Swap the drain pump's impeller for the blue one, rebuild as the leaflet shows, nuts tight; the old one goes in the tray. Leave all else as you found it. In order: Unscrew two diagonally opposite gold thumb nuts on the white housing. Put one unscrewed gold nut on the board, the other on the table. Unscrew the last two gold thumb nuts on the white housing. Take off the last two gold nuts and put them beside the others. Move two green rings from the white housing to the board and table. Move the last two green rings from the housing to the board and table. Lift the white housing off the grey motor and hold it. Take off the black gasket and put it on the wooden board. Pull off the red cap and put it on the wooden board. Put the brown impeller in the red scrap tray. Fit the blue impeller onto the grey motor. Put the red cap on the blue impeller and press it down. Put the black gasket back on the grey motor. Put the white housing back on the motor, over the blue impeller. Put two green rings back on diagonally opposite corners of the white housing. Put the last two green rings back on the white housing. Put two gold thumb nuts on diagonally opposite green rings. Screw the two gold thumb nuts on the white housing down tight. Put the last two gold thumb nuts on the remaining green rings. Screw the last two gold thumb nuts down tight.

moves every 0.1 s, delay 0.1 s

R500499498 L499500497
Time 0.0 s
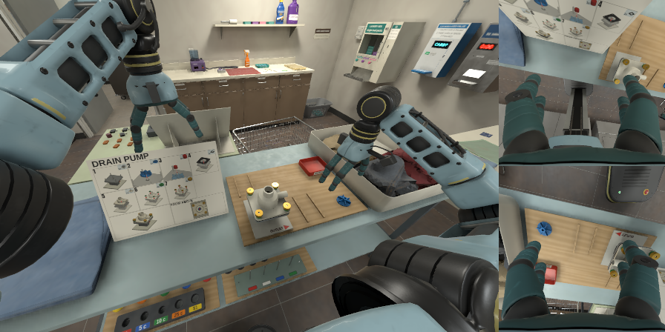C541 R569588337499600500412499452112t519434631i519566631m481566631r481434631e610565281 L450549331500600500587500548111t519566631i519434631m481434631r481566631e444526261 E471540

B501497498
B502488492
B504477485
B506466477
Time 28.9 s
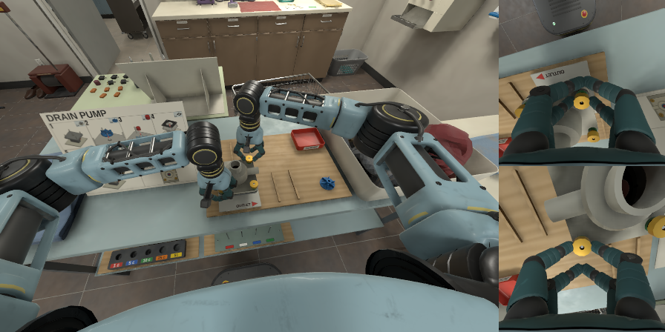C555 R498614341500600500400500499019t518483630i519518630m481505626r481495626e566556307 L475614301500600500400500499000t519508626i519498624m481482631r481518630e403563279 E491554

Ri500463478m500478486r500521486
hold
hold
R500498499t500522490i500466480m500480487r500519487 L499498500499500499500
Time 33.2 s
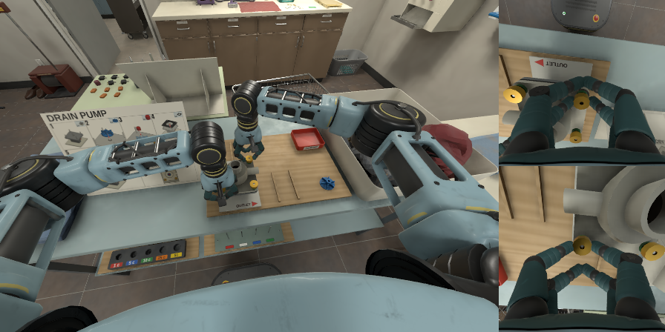C555 R497614341499600500403499474019t519483630i519518631m481506626r481496626e565555308 L476614302500600500404500474000t519507626i519497624m481482631r481517631e404564279 E491554

R499499500t500499500i500501500m500501500r500499500 Lt500505502i500495502m500513495r500488495
R500499500500504500500t500497500i500503500m500503500r500497500 L498500501500505500500t500516504i500481506m500497500r500504500
R503499499500525500500t500496500i500504500m500504500r500496500 L495500501500525500500t500517504i500479506m500493500r500508500
R508499499500549500500t500494500i500506500m500511502r500488502 L491500501500549500500m500493501r500508501
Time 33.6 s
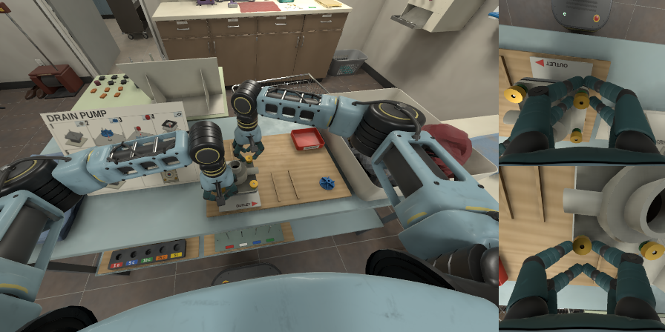C555 R496613341499600500403499475024t519480631i519521631m481508627r481493626e565555308 L476614302501600500403501475004t519513628i519492626m481481631r481519631e404564279 E491554

R510500497500566500500t500494500m500513503r500486504 L489500501501566500500i500491502m500494500
R511500495500573500500t500497500i500502500m500512504r500487504 L489499501501573500500m500498500r500502500
R511499492500575500500m500508503r500491503e510502498 L490499504501575500500
R509499490500575500500m500505501e510500498 L492499506500575501500m500501500r500499500
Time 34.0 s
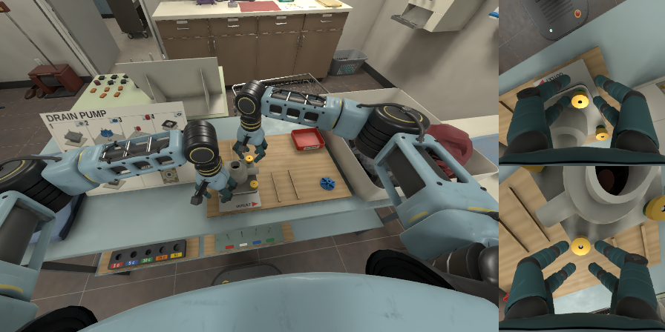C555 R499613340499600501409499540035t519474631i519526631m481519629r481481629e568557307 L473614303501600500409501541033t519525631i519476631m481474631r481526631e401562277 E491554

R507500490500575500500m500503501r500497501 L494499509500575501500
R505500489500570500500 L496499509500571500500e500490502
R504500492500550500500 L498500507501550500500
R502499495500526500500m500501500r500499500 L499500503501526500500
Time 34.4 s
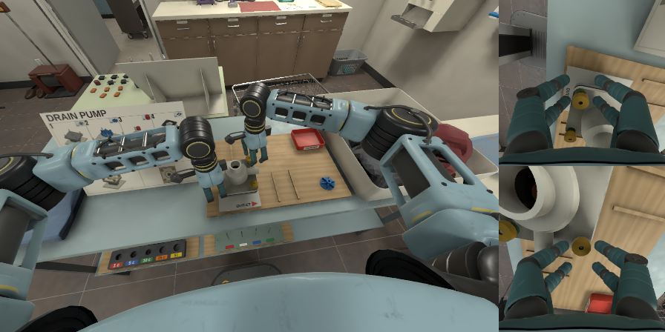C555 R501613337500600501473499596035t519474631i519525631m481524631r481476631e572557306 L471614306501600499474501597033t519525631i519475631m481475631r481525631e400559277 E491554

hold
R500499499500502500500 L500499499
hold
R500500499
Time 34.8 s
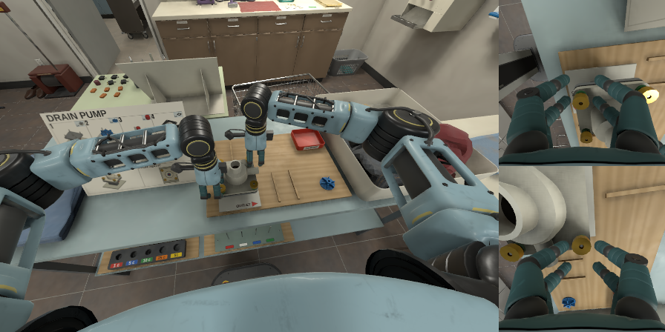C555 R502613336500600501496499600035t519474631i519525631m481525631r481475631e572558306 L470614307500600500497500600033t519525631i519475631m481475631r481525631e400558277 E491554

Rt500505500i500494500m500494500r500506500 Lt500495500i500506500m500506500r500494500
Rt500511500i500488500m500488500r500512500 L500499498t500489500i500512500m500512500r500488500
Rt500511500i500488500m500488500r500512500 L500498498t500489500i500512500m500512500r500488500
Rt500506500i500495500m500495500r500502500 L500498498500499501500t500498500i500502499m500503499r500497499
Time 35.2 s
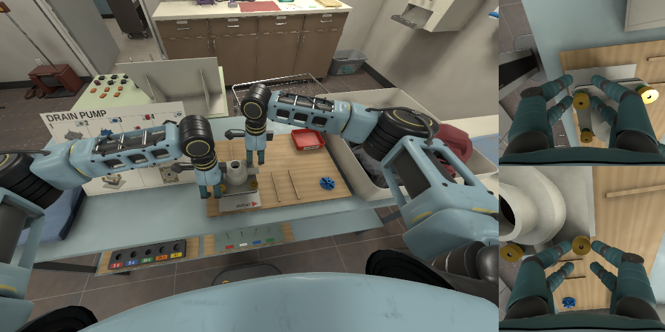C555 R502613336500600501496499600023t519480631i519520631m481518631r481482631e572558306 L470614307500600500496500600019t519518631i519482631m481480632r481519632e400558277 E491554

Rt500508497i500486494m500489495r500511495 Lt500496497i500510495m500514494r500486494
R500500499t500517491i500471484m500477486r500523486 Lt500488492i500522487m500528485r500472485
R499500500500495500500t500524487i500463477m500470479r500532479 L500499498500496500500t500480489i500531481m500536478r500463478
R498499503500475500500m500478484r500523484 L501499495500475499500t500485492i500522485
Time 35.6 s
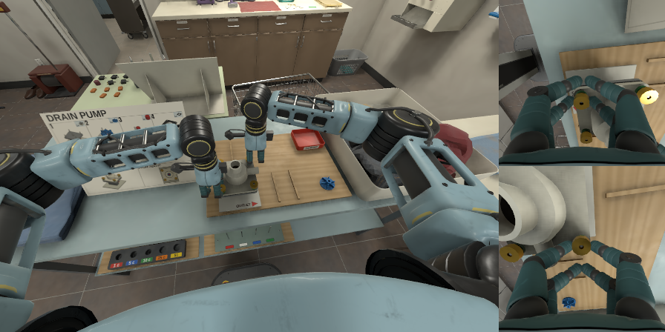C555 R502614336500600501496499600020t519481630i519518631m481505626r481494626e572558306 L470614307499600500495500600000t519509626i519497625m481481631r481518631e400558278 E491554

R498499506500451500500t500526488i500463478m500477486r500524485 L503498491500451499500t500489495i500516490m500535479
R496499508500434500500m500477486 L506498490500434500500i500516490
R494499508500427500500e490495503 L508498490500427500500r500465479
R492499507500425500500e489494503 L510498492501425500500
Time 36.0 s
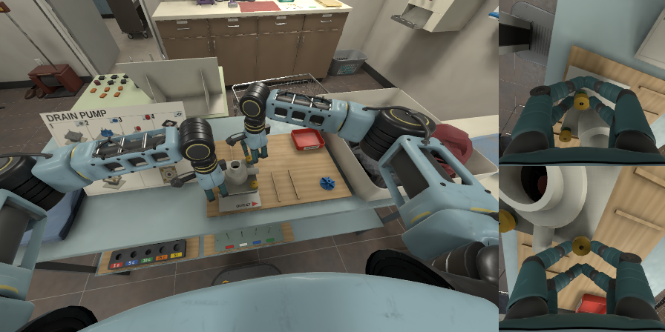C555 R501614339500600501444500583020t519482630i519517631m481505626r481495626e571558306 L471614304500600499444500583000t519508626i519498624m481482631r481517631e400560277 E491554

R490499505500424500500e487495503 L512498494501424500500i500516489
R489499503500424500500e487495503 L513499498501424500500
R488499500500428500500 L512499500500428499500t500489494
R492499499500449500500 L509499502501449499500
